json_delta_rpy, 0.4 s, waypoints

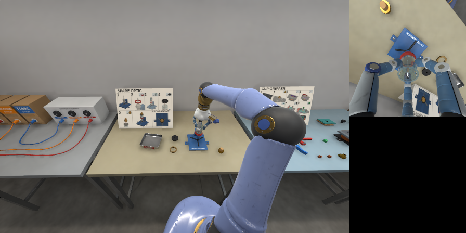R 529 -17 996, 0 0 -100, -11 99 0, 34, tips 0 -24 146, 22 13 146, -22 13 146. Base. Camera 26 149 1492, 78 -2 -63, -3 -100 0

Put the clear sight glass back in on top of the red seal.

{"arm": {"position": {"x": 0.3, "y": -0.9, "z": -11.6}, "rotation": {"roll": -0.2, "pitch": -0.9, "yaw": 0.0}, "grip": 0.14, "thumb": {"thumb_x": 0.0, "thumb_y": 12.2, "thumb_z": -4.9}, "index": {"index_x": -14.0, "index_y": -9.0, "index_z": -6.0}, "middle": {"middle_x": 15.7, "middle_y": -9.5, "middle_z": -7.6}}, "base": {"forward": 0.1, "left": 0.3, "turn_left": 0.0}}
